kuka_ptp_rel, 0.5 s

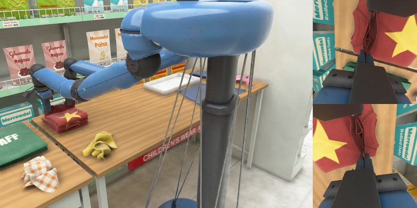R joints -20 56 48 0 -91 -57, 725 15 896, 20 6 -98, 96 -23 18, 6. L joints -5 57 45 8 -93 -98, 753 132 896, 15 -15 -98, -96 23 -18, 6. Torso joints 586. Base. Camera -380 899 1454, 48 -78 -40, -86 -51 -1

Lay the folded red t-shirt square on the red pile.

R: PTP_REL {A1 0.52, A2 3.00, A3 -7.21, A4 1.16, A5 2.20, A6 -0.25}
R: GRIP(3.6)
L: PTP_REL {A1 -0.23, A2 3.81, A3 -8.81, A4 -0.62, A5 2.73, A6 -0.22}
L: GRIP(4.4)
